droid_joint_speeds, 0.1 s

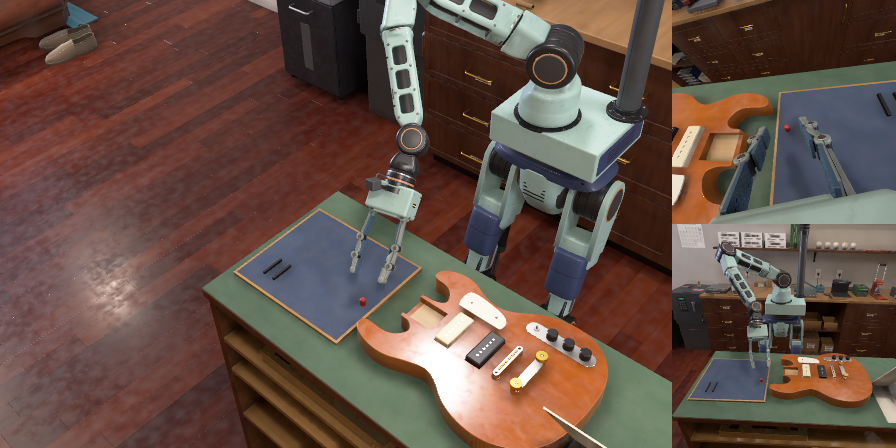R joints 70 63 56 130 16 -27 103, 558 -76 924, 71 17 -68, 22 -97 -1, 52. Torso joints 429. Base. Camera 1390 715 2097, -51 -54 -67, -68 73 -7

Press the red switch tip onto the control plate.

[-0.19, 0.07, -0.05, -0.19, 0.07, 0.01, -0.01, 0.81, 0.000, 0.000, 0.000, 0.00]
